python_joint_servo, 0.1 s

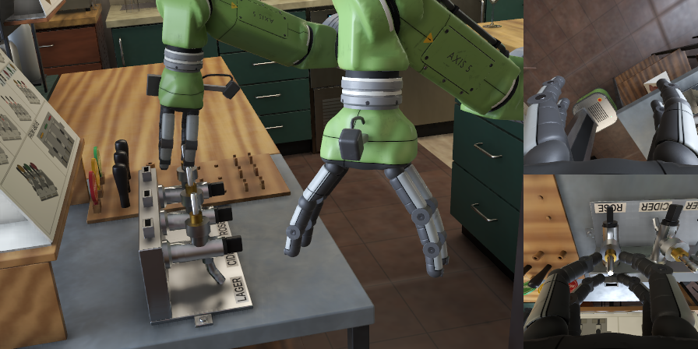R joints -17 20 25 72 126 135 55, 603 -57 142, 20 -1 -98, 0 100 -1, 23, tips 18 -19 146, 18 19 146, -18 17 146, -18 -17 146. L joints 21 -25 64 85 107 154 -123, 422 360 168, 11 16 -98, 84 -54 0, 126, tips 18 74 147, 18 -74 147, -18 -74 147, -18 74 147. Torso joints 806. Base. Camera 607 924 501, -13 -92 -38, -98 17 -7
right.servo_j([-0.292, 0.353, 0.439, 1.256, 2.197, 2.356, 0.956])
right.gripper.move(0.023)
right.move_thumb(0.018, -0.019, 0.146)
right.move_index(0.018, 0.019, 0.146)
right.move_middle(-0.018, 0.017, 0.146)
right.move_ring(-0.018, -0.017, 0.146)
left.servo_j([0.369, -0.436, 1.124, 1.487, 1.876, 2.690, -2.145])
left.gripper.move(0.126)
left.move_thumb(0.018, 0.074, 0.147)
left.move_index(0.018, -0.074, 0.147)
left.move_middle(-0.018, -0.074, 0.147)
left.move_ring(-0.018, 0.074, 0.147)
torso.move(0.806)
base.move(0.000, 0.000, 0.000)

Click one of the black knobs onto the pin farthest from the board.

right.move_index(0.018, 0.020, 0.146)
right.move_middle(-0.018, 0.019, 0.146)
right.move_ring(-0.018, -0.019, 0.146)
